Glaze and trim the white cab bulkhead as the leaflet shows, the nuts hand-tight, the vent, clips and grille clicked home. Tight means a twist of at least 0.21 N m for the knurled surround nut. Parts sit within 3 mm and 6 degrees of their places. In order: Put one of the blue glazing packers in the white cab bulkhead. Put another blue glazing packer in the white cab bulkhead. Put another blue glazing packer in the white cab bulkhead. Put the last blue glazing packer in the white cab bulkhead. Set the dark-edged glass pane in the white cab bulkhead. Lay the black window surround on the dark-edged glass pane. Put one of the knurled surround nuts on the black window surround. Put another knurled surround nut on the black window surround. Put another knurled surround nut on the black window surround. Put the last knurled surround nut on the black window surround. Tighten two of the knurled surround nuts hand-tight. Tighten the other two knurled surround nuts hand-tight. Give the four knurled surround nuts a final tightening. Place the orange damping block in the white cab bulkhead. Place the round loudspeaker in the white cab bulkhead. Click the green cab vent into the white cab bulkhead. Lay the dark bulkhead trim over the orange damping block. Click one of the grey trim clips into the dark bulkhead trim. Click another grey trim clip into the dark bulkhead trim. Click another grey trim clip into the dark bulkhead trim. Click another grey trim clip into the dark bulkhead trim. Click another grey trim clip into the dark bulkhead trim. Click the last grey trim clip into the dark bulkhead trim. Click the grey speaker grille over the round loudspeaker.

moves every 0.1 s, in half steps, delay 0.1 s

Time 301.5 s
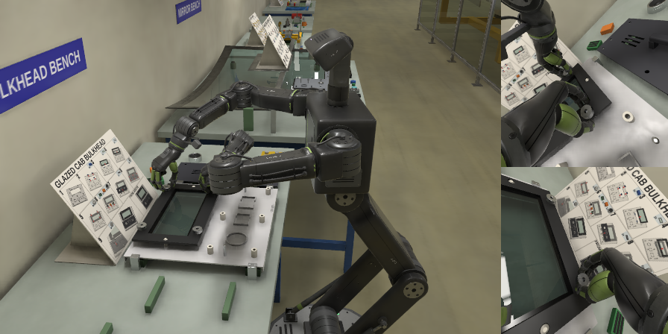C526 R420691611500600499417499444019t516529624i524562625m507564625r490542556l478542551e488630684 L463691605500600500596500471031t515476625i524430625m506431625r490460566l479461560e480635521

Lt500495500i500504500m500505500
Lt500495500i500504500m500505500
L503500497t500499500i500501500m500501500
L503500497t501487496i499505498m499506497r500500499l500500499
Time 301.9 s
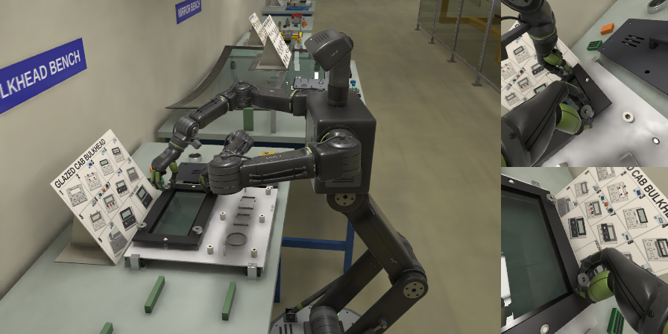C526 R420691611500600499417499444019t516529624i524562625m507564625r490542556l478542551e488630684 L463691605500600500596500472024t515472625i524433626m507435626r490460566l479461560e480635521

Rt503533486i497484494m499484493 Lt502473490i498513496m499513494r500500497l500500497
Rt506532486r500501500 Lt504466485i498518494m499517492l501500497
L498494499t504470487m500515494r500500497
L495490503m500511495r500500497l501499497
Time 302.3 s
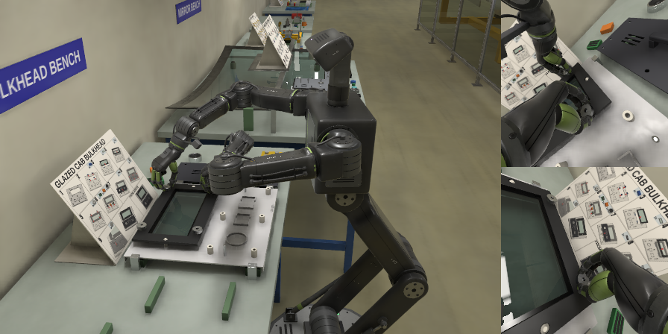C526 R420691611500600499417499444013t514532624i524559625m506560624r490543556l478542551e488630684 L463691604500600500596500471012t515465623i524436624m505441623r490460563l479461557e480635520

L495490506500498500500m500509496r500500497
L495490506r500500497l500500498
Lt504469486m500508497r500500497l500500498
hold
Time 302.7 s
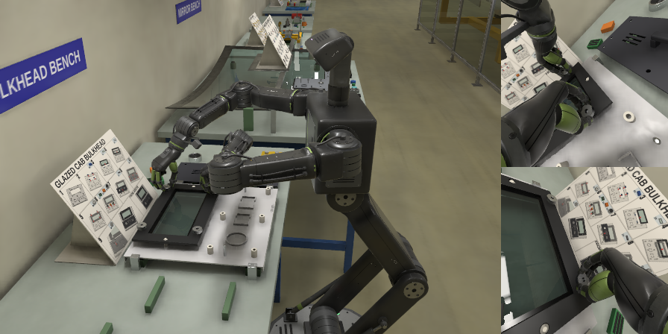C526 R420691611500600499417499444014t514531624i524560625m506561624r490543556l478542551e488630684 L463691604501600499596499472013t515468624i525437624m505442623r490460560l479460554e480635521

hold
R504498498500506500500 L496490505502518501500r500499498l500499499
R504498498500514500500 L496490505502534501500
R503500497500516500500 L498492506503540503500e506490471
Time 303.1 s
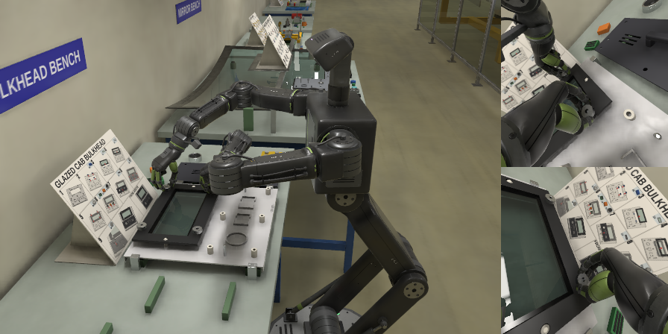C526 R420691611499600499415499447016t514530624i524561625m506562625r490543556l478542551e488629684 L463691604501600499593499464015t517469624i525435625m505441624r491459558l479460552e480635520

R501500498500516500500 L499492507503540503500i496517494r499499499l500499499
R503500500500516500500 L499492510502540501500
R503500500500516500500 L499492510502542501500t497467485m501506496r499499499
R503500500500516500500 L501490511503542500500
